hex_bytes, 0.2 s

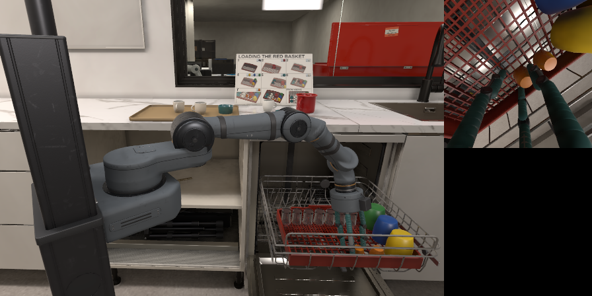R 437 606 730, 16 96 -23, 99 -15 8, 56. Base. Camera 958, 0 33 94, 100 0 0

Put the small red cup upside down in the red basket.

7FE8037F68008008008FB800800800
